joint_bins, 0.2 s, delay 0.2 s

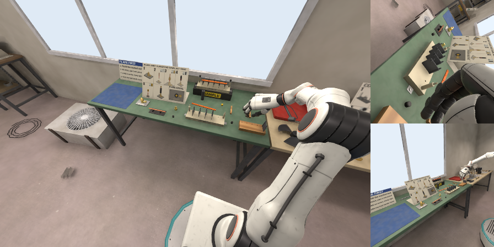R joints 16 35 79 24 81 -158, 731 -30 139, 37 4 -93, -4 100 3, 14, tips 21 49 176, 34 84 178, 9 84 178, -14 57 94, -31 55 84. Torso joints 434. Base. Head 20 48. Camera 16 182 718, 63 23 -75, 34 -94 0

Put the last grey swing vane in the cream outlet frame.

138 137 113 118 141 120 26 128 128 128 128 128 128 128 128 128 128 128 128 128 128 128 128 128 128 128 128 128
